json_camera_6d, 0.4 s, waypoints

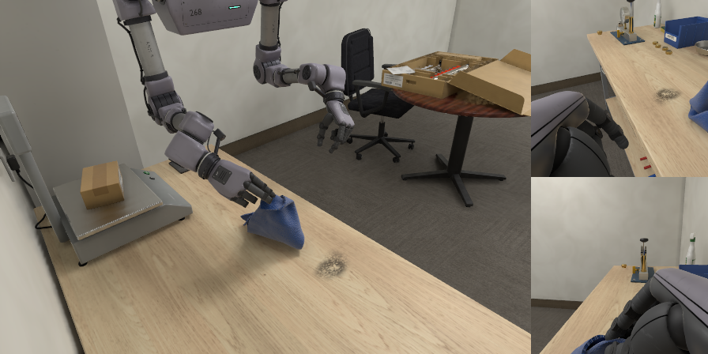R 5 42 842, 73 51 46, 45 16 -88, 2, tips 14 38 125, 21 53 126, 5 57 124, -12 43 56, -28 40 51. L 189 -96 1093, -37 90 24, -60 -42 68, 24, tips 15 -19 124, 23 -74 126, 5 -43 75, -11 -40 66, -27 -38 60. Base. Camera 649, -7 -86 -51
{"right": {"position": [0.005, 0.042, 0.842], "rotation": [0.521, -0.846, 0.111, 0.449, 0.161, -0.879], "gripper": 0.002, "thumb": [0.014, 0.038, 0.125], "index": [0.021, 0.053, 0.126], "middle": [0.005, 0.057, 0.124], "ring": [-0.012, 0.043, 0.056], "little": [-0.028, 0.040, 0.051]}, "left": {"position": [0.189, -0.096, 1.093], "rotation": [-0.711, -0.105, -0.695, -0.601, -0.423, 0.678], "gripper": 0.024, "thumb": [0.015, -0.019, 0.124], "index": [0.023, -0.074, 0.126], "middle": [0.005, -0.043, 0.075], "ring": [-0.011, -0.040, 0.066], "little": [-0.027, -0.038, 0.060]}, "base": [0.000, 0.000, 0.000]}

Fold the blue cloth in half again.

{"right": {"position": [-0.002, -0.023, 0.792], "rotation": [0.437, -0.891, 0.122, 0.418, 0.081, -0.905], "gripper": 0.000, "thumb": [0.016, 0.053, 0.120], "index": [0.020, 0.042, 0.122], "middle": [0.005, 0.055, 0.123], "ring": [-0.012, 0.043, 0.056], "little": [-0.028, 0.040, 0.051]}, "left": {"position": [0.189, -0.096, 1.093], "rotation": [-0.711, -0.105, -0.695, -0.601, -0.423, 0.678], "gripper": 0.024, "thumb": [0.015, -0.019, 0.124], "index": [0.023, -0.074, 0.126], "middle": [0.005, -0.043, 0.075], "ring": [-0.011, -0.040, 0.066], "little": [-0.027, -0.038, 0.060]}, "base": [0.000, 0.000, 0.000]}
